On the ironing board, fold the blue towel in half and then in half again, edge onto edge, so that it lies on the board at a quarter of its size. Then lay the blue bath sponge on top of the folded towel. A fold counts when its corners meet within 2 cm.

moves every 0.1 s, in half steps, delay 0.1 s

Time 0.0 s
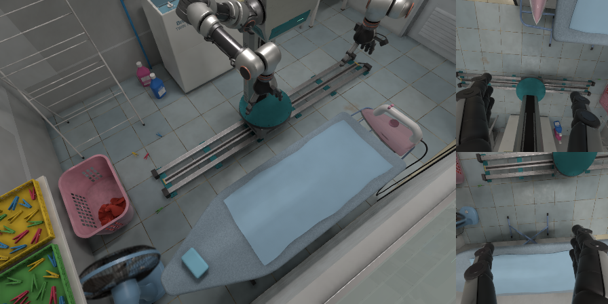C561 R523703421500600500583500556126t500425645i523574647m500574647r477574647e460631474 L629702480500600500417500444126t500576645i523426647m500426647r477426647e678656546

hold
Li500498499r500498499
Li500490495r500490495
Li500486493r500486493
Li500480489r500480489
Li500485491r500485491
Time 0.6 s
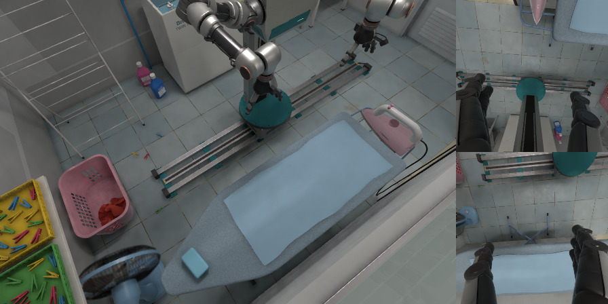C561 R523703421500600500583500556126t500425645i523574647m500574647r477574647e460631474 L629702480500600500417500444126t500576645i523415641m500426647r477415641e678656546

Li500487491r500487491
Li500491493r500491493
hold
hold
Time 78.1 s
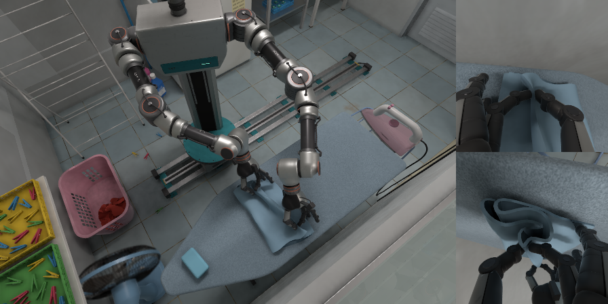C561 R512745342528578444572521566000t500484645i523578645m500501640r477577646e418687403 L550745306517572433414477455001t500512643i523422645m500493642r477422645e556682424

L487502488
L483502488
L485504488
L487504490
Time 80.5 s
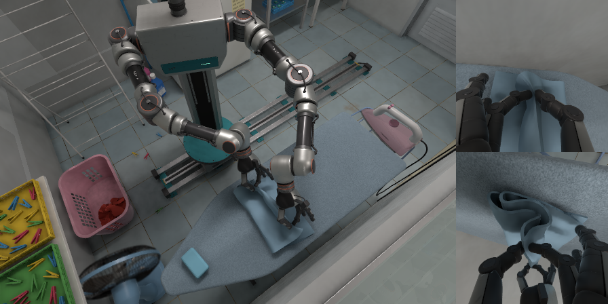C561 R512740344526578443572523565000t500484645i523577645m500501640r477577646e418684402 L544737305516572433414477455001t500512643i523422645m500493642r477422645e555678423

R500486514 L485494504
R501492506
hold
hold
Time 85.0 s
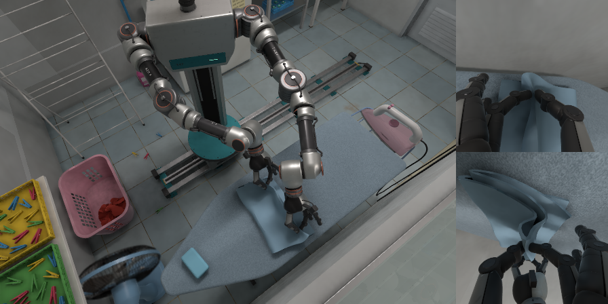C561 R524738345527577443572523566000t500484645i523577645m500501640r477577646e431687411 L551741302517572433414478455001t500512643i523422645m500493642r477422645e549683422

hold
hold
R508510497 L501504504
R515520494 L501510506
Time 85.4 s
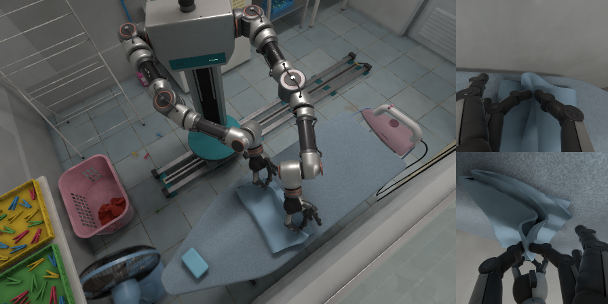C561 R524738345527578443572523566000t500484645i523577645m500501640r477577646e431687411 L551741302517572433413478455001t500512643i523422645m500493642r477422645e549683422

R517522492 L501514504500500502500
R511520489 L502514500
R503516492 L500512500
R497512496 L496510499
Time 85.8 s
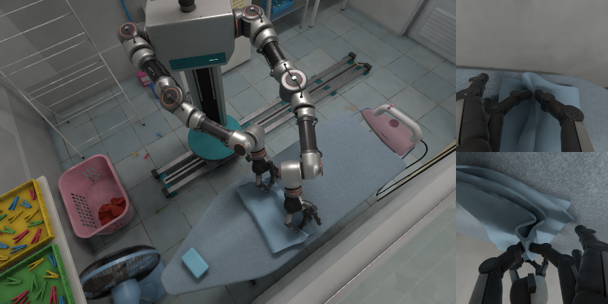C561 R527743343527578443572523566000t500484645i523577645m500501640r477577646e437688415 L552744303517572433414477455001t500512643i523422645m500493642r477422645e550684423

R494506497 L494506497
R493504495 L495502495
R491504493 L495502495
R489502493 L491502493
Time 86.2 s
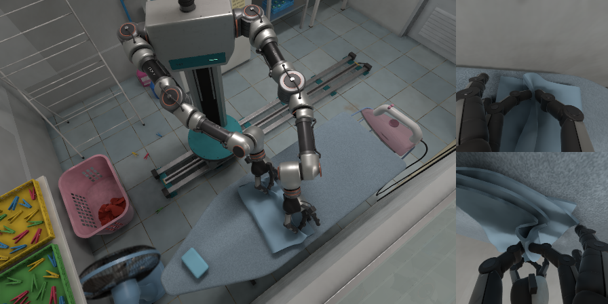C561 R525744342527577443572523565000t500484645i523577645m500501640r477577646e437689415 L551745302516572433414477455001t500512643i523422645m500493642r477422645e549685422

R487502492 L489502493
R485502490 L487502492
R485500490 L489500493
R485500490 L489500493
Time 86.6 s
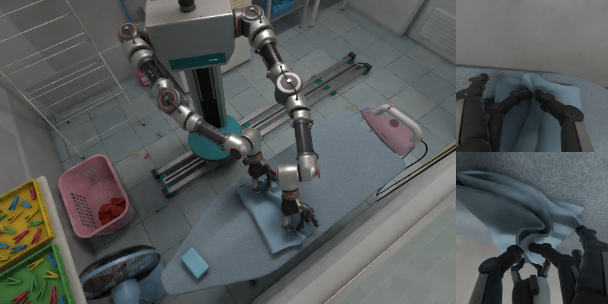C561 R523744341527577443572523566000t500484645i523578645m500501640r477577646e434689413 L548745301516572433414477455001t500512643i523422645m500493642r477422645e545686421

R489500491 L493502493
R493500495 L497502496
R502500500 L502500500
R511500507 L509498505
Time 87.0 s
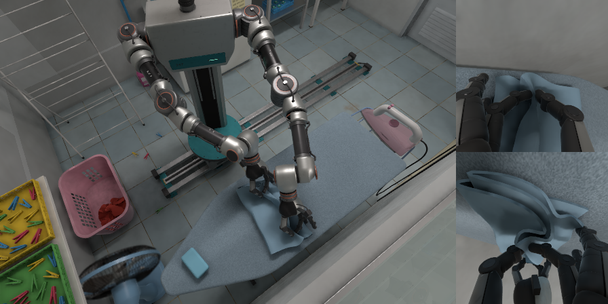C561 R520744339528578443572522566000t500484645i523578644m500501640r477577646e431690412 L547745300516572433414477455001t500512643i523422645m500493642r477422645e542686420

R521498513 L515498510
R524494515 L519496512
R522488515 L517488510
R518480514 L513480510
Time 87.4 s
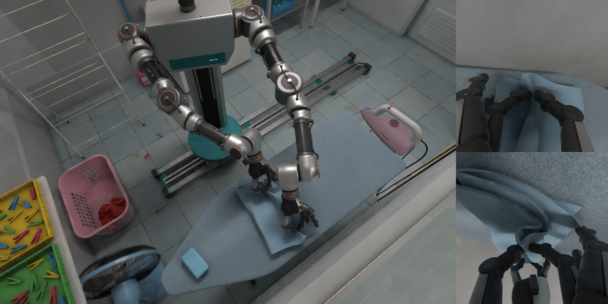C561 R524744341527578443572523566000t500484645i523578645m500501640r477577646e435689413 L549744301517572433414477455001t500512643i523422645m500493642r477422645e547685422

R503470523 L502470518
R492464531 L497464526
R491476523 L496476518
L497490506
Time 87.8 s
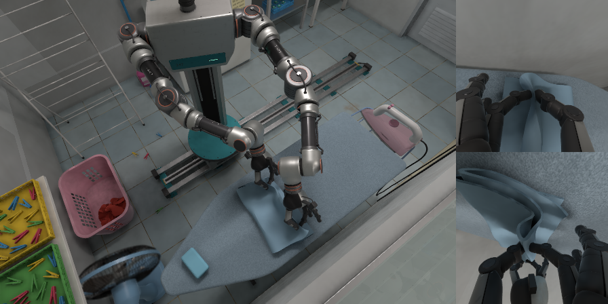C561 R525738346528577443572523565000t500484645i523578645m500501640r477577646e432687412 L551738305517572432414477455001t500512643i523422645m500493642r477422645e556679425

L500502500
R500502498502502500500
hold
R500500502500500500500
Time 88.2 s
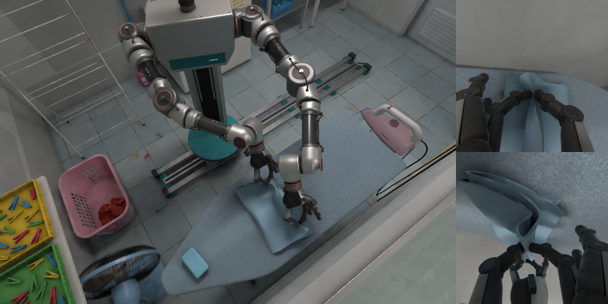C561 R525737347527578443572522565000t500484645i523578645m500501640r477577646e431687411 L550737306517572433414477455001t500512643i523422645m500493642r477422645e557679425

hold
R500500500 L500500502
hold
R502498500
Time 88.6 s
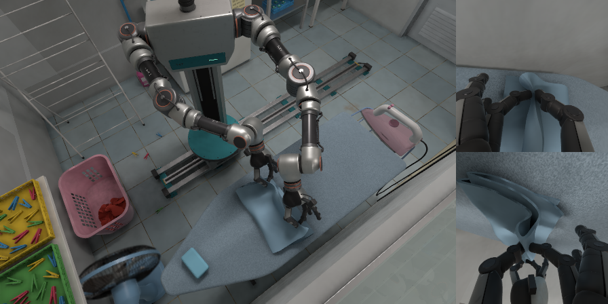C561 R525737348527578443572522565000t500484645i523578645m500501640r477577646e431687411 L550737306516572433414477455001t500512643i523422645m500493642r477422645e557678425

hold
hold
hold
hold
R489502493 L493498493
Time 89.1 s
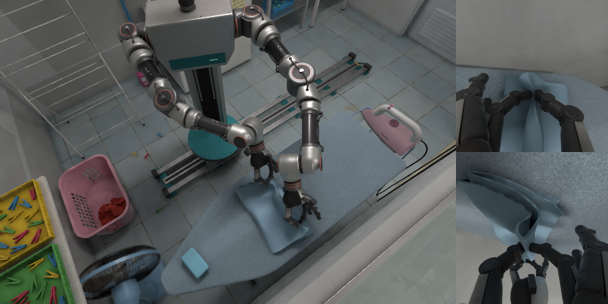C561 R525737348527578443572522565000t500484645i523578645m500501640r477577646e432686411 L550737306516572433414477455001t500512643i523422645m500493642r477422645e557678425

R477502487 L484498486
R470502482 L474500481
R468504480 L470502480
R474508483 L474504483
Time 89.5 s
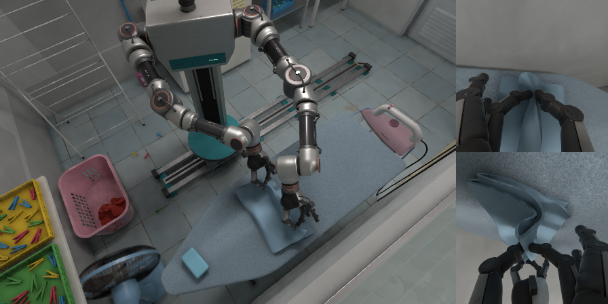C561 R521737345527578443572522565000t500484645i523578645m500501640r477577646e428687409 L547737304516572433414477455001t500512643i523422645m500493642r477422645e552679423

R481512488 L481506488
R489516493 L491504493
R498520498
R500520500
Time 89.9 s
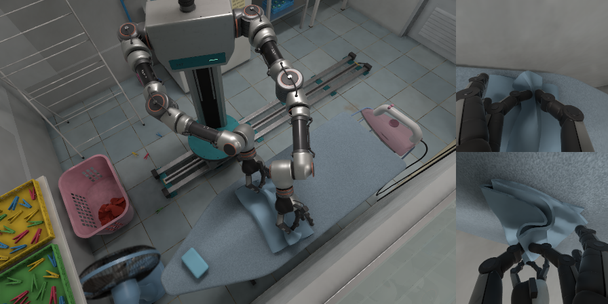C561 R517739342527578443572522565000t500484645i523578645m500501640r477577646e424689408 L543738301516572433414477455001t500512643i523422645m500493642r477422645e546681421

R502518500
R500514500
R500512500
hold
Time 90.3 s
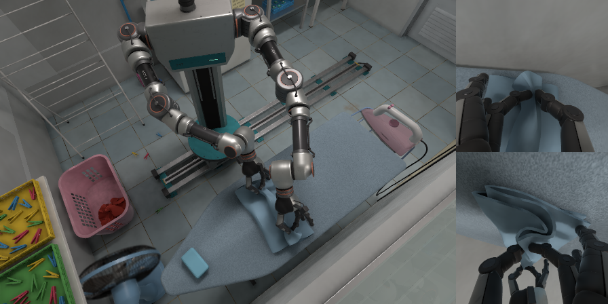C561 R517743342527578443572522565000t500484645i523578645m500501640r477577646e425691408 L543738301516572433414477455001t500512643i523422645m500493642r477422645e546681421

hold
R500494500
R500486500
R500478500
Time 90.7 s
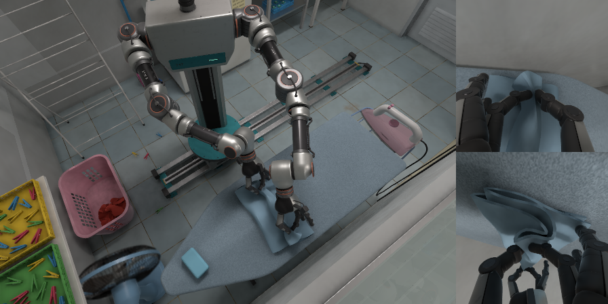C561 R517744342527578443572522565000t500484645i523577645m500501640r477577646e425691408 L543738301516572433414477455001t500512643i523422645m500493642r477422645e546681421

R502474502 L502500502
R513474510 L511496509
R524476515 L524490515
R530482520 L532488520
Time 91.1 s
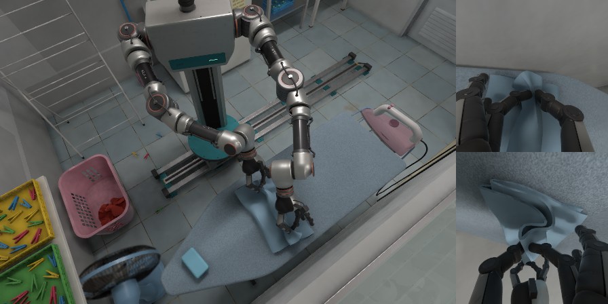C561 R518739343527578443572522565000t500484645i523577645m500501640r477577646e425688408 L544738302517572433414478455001t500512643i523422645m500493642r477422645e548680421

R530490520 L532492520
R524496515 L524498515
R517500510 L515500510
R509500505 L507500505
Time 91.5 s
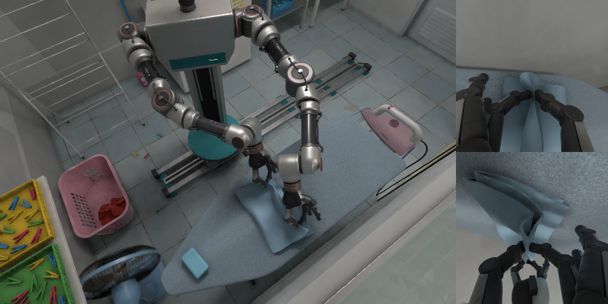C561 R523736347527578443572522565000t500484645i523577645m500501640r477577646e430686410 L550736305517572432414477455001t500512643i523422645m500493642r477422645e556678425

hold
hold
hold
R506506503502500496500 L504504501504500497500
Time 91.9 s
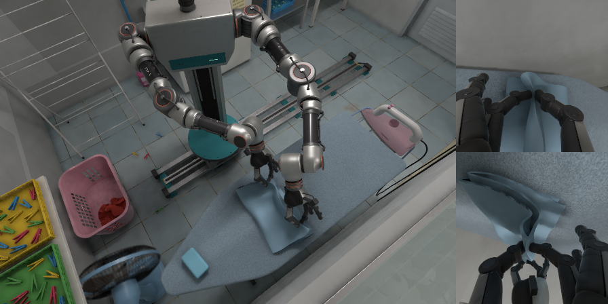C561 R525736348527578443572522565000t500484645i523577645m500502640r477577646e432686411 L551736306516572433414477455001t500512643i523422645m500493642r477422645e557678425

R511512506505502491500 L510512501507500493500
R517522506508504485500m500471480 L516522500512500487500
R523532507510504483500 L520532499516500484500
R522538505510504485500 L518538498516500486500m500533478
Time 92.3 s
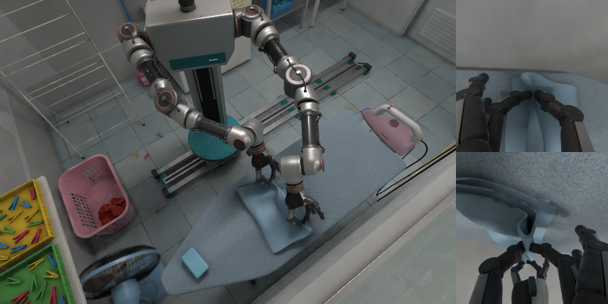C561 R528740349532578446575513565000t500484645i523577645m500502640r477577646e432688412 L554739307521575438412487454001t500512643i523422645m500493642r477422645e554679424

R516538504509502489500 L512536500511500489500
R510526503507500493500 L508526501507500495500
R506516503 L504516501504500497500
hold
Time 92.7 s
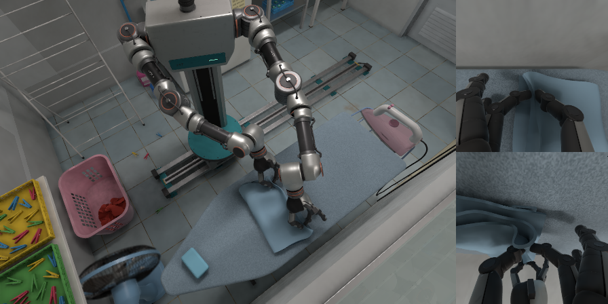C561 R531746350537579451577504564000t500484645i523577645m500502640r477577646e435692414 L557746307526578444412495453001t500512643i523422645m500493642r477422645e545683421

hold
Rm500470480
hold
Rt500531482i500501500m500471480r500501499 Lt500474485m500532479
Rt500521489i500507497m500483490r500507496 Lt500484491i500494497m500521488r500494497
Rt500499498i500514493m500509503r500514492 Lt500506500i500486492m500496501r500483491
